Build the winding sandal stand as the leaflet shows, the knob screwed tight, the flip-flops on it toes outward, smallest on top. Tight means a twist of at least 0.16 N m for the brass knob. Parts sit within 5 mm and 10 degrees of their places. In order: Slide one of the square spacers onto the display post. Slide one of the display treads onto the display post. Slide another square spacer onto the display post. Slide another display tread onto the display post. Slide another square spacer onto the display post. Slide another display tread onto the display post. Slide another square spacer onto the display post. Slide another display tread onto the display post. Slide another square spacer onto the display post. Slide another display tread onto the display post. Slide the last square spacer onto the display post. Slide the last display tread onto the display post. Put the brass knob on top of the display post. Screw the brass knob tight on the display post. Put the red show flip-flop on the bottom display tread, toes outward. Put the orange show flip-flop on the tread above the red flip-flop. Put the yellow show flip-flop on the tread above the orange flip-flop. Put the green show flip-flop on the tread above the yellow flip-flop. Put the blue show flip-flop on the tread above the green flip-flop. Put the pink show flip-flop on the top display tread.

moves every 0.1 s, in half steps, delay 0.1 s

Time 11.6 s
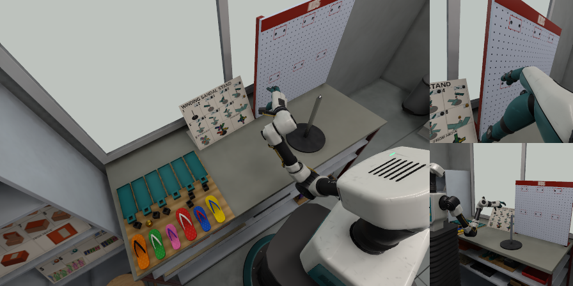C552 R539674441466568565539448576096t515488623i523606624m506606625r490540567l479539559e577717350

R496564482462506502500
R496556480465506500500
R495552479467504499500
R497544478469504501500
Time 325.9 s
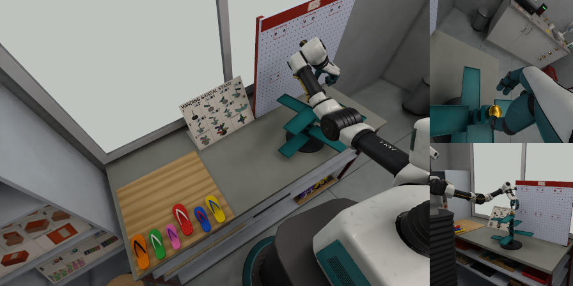C552 R601662450499600500597501523048t514516624i524579626m506579626r491540566l479539560e584639367

B498537531
B497544536
B497550540
B496554544
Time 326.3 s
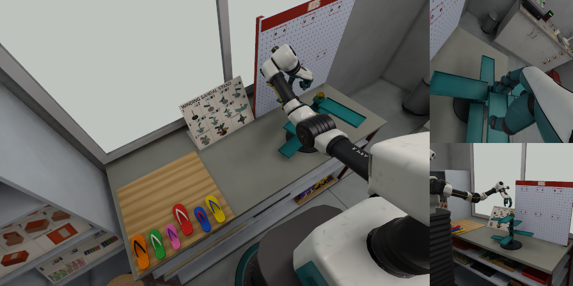C552 R564662444499600500594501533048t514516624i524579626m506579626r491540566l479539560e553639359

B495557547
R503496495 B495561550
B495564553
B494565554
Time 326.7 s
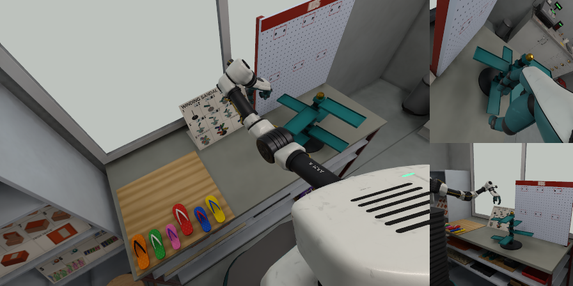C552 R523662433499600500589501545048t514516624i524579626m506579626r491540566l479539560e526639349

B494566554
B495566554
B495564553
B495562551
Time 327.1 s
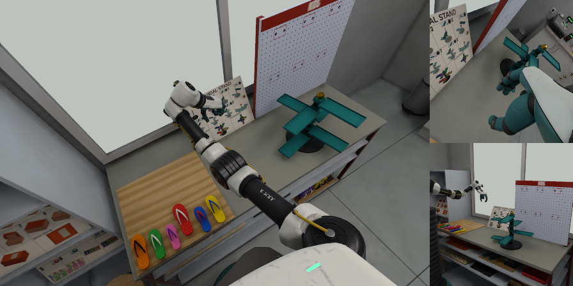C552 R471662410500600500581501559048t514516624i524579626m506579626r491540566l479539560e489639328

B495560549
B496555545
B496550541
B497545536
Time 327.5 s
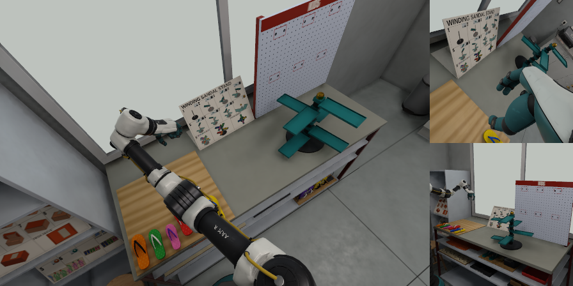C552 R428662383500600500571500571048t514515624i524579626m506579626r491540566l479539560e458639305

B497538531
B498531526
B499524520
B499517514
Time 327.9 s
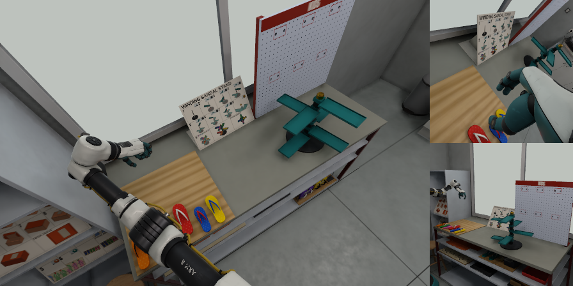C552 R400662359500600500563500578048t514515624i524579626m506579626r491540566l479539560e437639284

B499508507
hold
hold
hold
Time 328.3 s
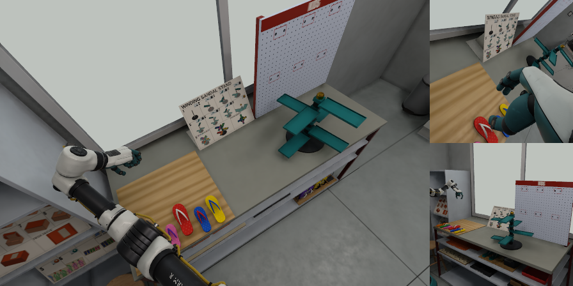C552 R396662355500600500561501579048t514515624i524579626m506579626r491540566l479539560e435639281

hold
hold
hold
hold
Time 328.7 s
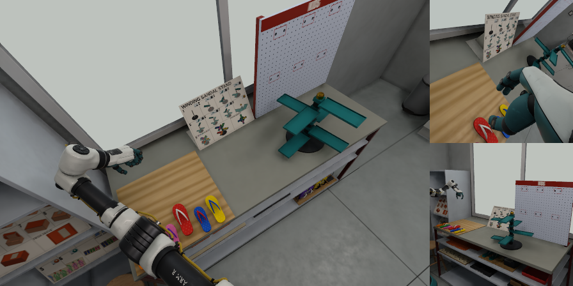C552 R396662356499600499561501579048t514515624i524579626m506579626r491540566l479539560e435639281

hold
hold
R512518491500504502500
R523542483502508502500
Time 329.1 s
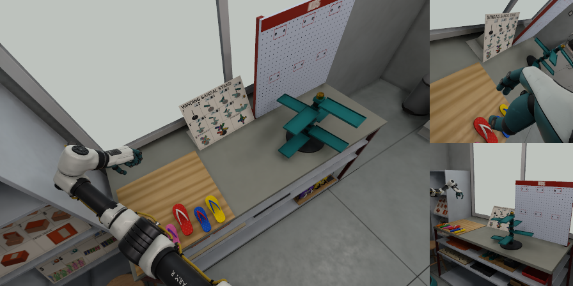C552 R396662355499600500562501579048t514515624i524579626m506579626r491540566l479539560e436641281

R537568471502512502500
R545586465503516503500
R551602462503518503500
R551606464503518503500
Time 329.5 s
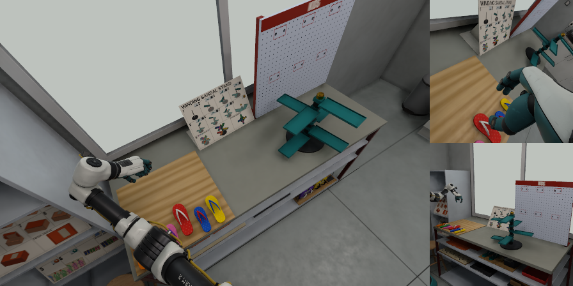C552 R404679350497600502569501572048t514515624i524579626m506579626r491540566l479539560e444659276

R551608462505520503500
R550610460504520501500
R548612458502520502500
R547608461503518503500
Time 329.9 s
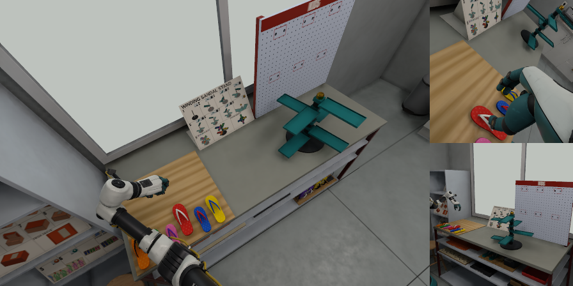C552 R414700343496600505578500563048t514515624i524579626m506579626r491540566l479539560e453672271

R543604464505518503500
R542598466504516501500
R533578472502512502500
R522550481502510502500
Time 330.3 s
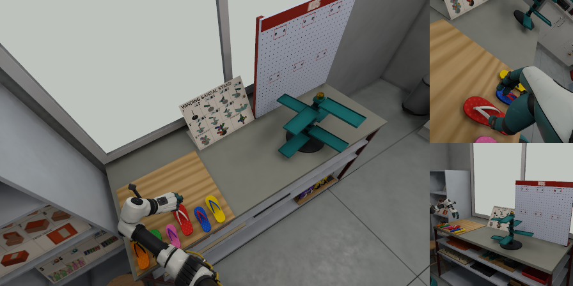C552 R424725335495600508586500551048t514515624i524579626m506579626r491540566l479539560e464683262

R512524489
hold
hold
hold
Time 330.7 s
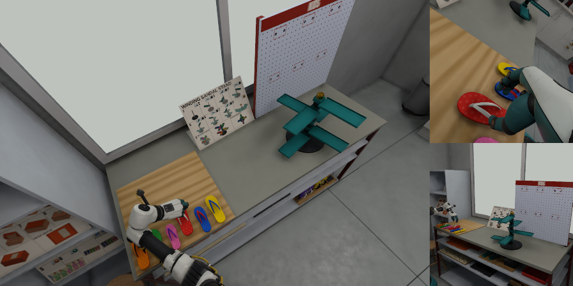C552 R426731334494599509588500548048t514515624i524579626m506579626r491540566l479539560e465684261

hold
hold
R500496498
hold
R500496498
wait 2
R500514500
R498536502
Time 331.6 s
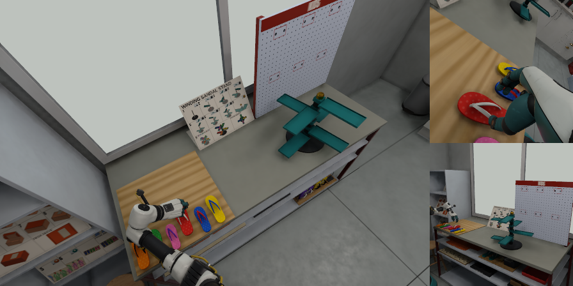C552 R426732334495599509588500548048t514515624i524579626m506579626r491540566l479539560e465684262

R498550502
R496552501
R498544498
R500532500500500500500
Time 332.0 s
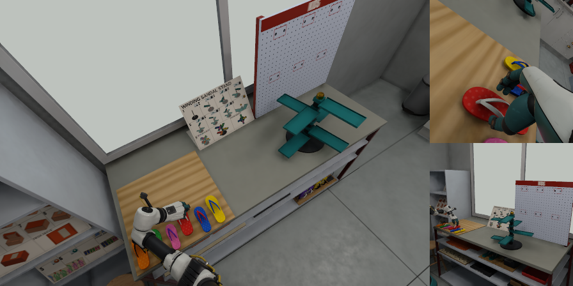C552 R425742335495599509588500548048t514515624i524579626m506579626r491540566l479539560e463682262

R500516500
hold
R502496498
hold
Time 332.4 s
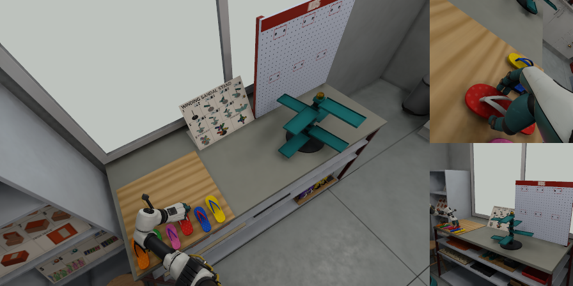C552 R425746335495599509588500548048t514515624i524579626m506579626r491540566l479539560e462682263

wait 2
Rt501505500i500495500m500495500
hold
Rt500505500i500494500m500495500
Rt500504500i500494500m500495500
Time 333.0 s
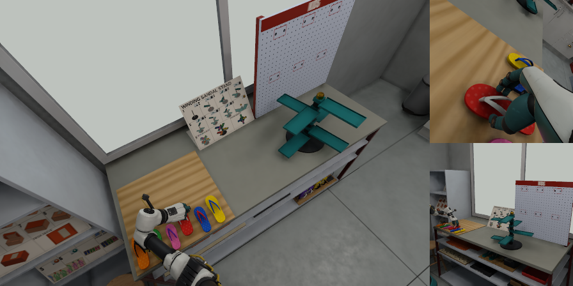C552 R426746335495599509588500548041t515519624i524575626m506575626r491540566l479539560e462682263

Rt500503500i500494500m500495500
Rt500503500i500494500m500495500
Rt500503500i500494500m500494500
Rt500504500i500494500m500495500
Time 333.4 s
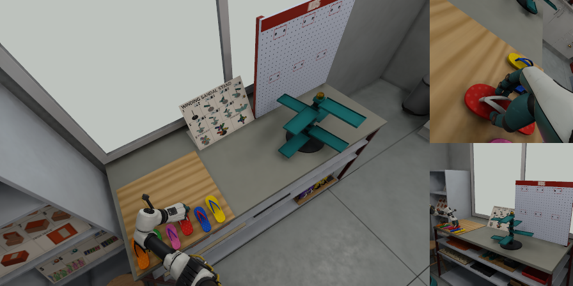C552 R426746335495599509588500548031t515523624i524568626m506569626r491540566l479539560e462682263

Rt500504500i500494499m500494499
Rt500504500i500493499m500494499
Rt500504500i500494500m500497500
Rt500505500m500501500
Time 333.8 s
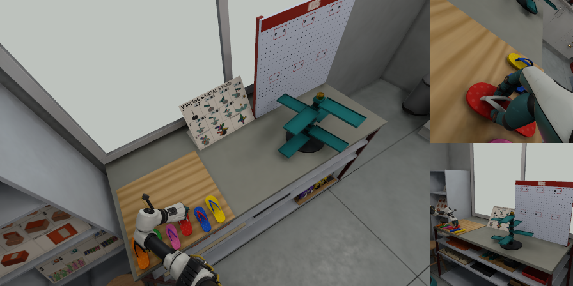C552 R426746335495599509588500548020t515526624i524560625m506563625r491540566l479539560e462682263

Rt500502500i499500500m500499500
Rt500507498i499497498m500496498r500501498l500501499
Rt501512496i499494497m500492497r500500497l500500497
R500482498t501513496i499494498l501500497
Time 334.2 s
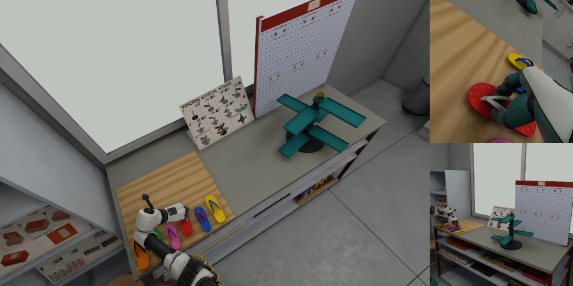C552 R426746335495599509588500548016t515529624i524558625m506562625r491540566l479539559e462682263

R500458498498498498500i499494498m499493498r500500497l501500497
R502434500495492497500r500500497l501501497
R506420499495484495500
R520428496497472495500t500511497r499500497l500500498
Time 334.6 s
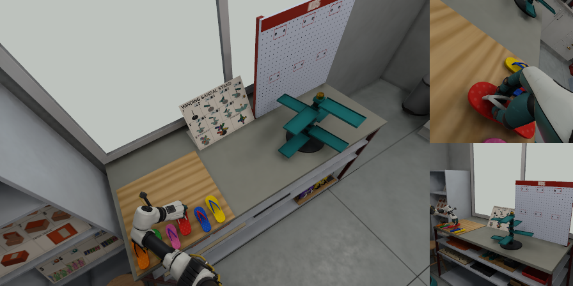C552 R425738335495600507586500550010t516532623i523556624m506559624r491540562l479539555e463682263

R539454489499460494500i499494498m500495498l500500498
R549474483503452495500r500501497l500500498
R551480480505450497500
R543482482503456497500r500501498l500501499
